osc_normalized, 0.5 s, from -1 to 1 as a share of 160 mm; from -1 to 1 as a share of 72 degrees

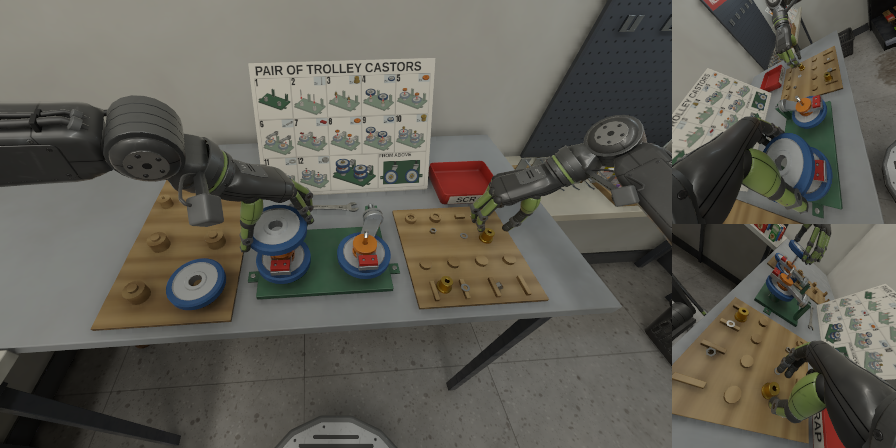R 494 -327 49, 0 3 -100, 11 99 3, 37, tips 15 21 125, 24 73 125, 6 73 125, -10 40 66, -21 39 59. L 403 93 138, 1 0 -100, -56 83 -1, 96, tips 15 10 124, 21 -102 126, 4 -102 125, -12 -97 121, -28 -106 101. Base. Head 0 48. Camera 101 -1 489, 67 0 -75, 0 -100 0

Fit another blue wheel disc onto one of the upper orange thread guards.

[0.000, 0.000, 0.000, 0.000, 0.000, 0.000, 0.23, 0.000, 0.000, 0.000, 0.000, 0.000, 0.000, 0.000, 0.000, 0.000, 0.000, 0.000, 0.000, 0.000, 0.000, 0.000, -0.007, 0.003, -0.128, 0.000, 0.000, 0.000, -0.69, 0.000, 0.000, 0.000, 0.000, 0.000, 0.000, 0.000, 0.000, 0.000, 0.000, 0.000, 0.000, 0.000, 0.000, 0.000, 0.000, 0.000, 0.000, 0.000, 0.000]
